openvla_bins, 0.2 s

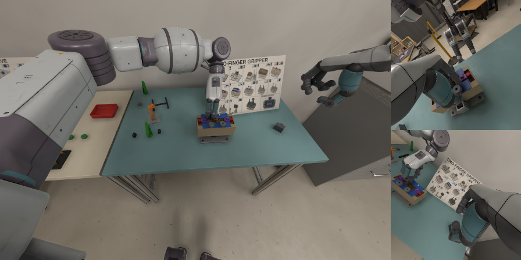R 382 -104 422, 0 63 78, -26 -75 61, 13, tips 24 34 133, 26 82 135, 9 54 93. L 70 -90 628, -1 65 76, -3 -76 65, 23, tips 22 -35 153, 35 -78 155, 9 -79 155. Base. Head 11 51. Camera 561, 0 -63 -77

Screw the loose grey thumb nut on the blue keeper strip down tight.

128 128 128 128 128 128 30 128 128 128 128 128 128 128 128 128 128 127 127 128 75 63 55 128 128 128 128 128 128 128 128 128 128 128 128 128 128
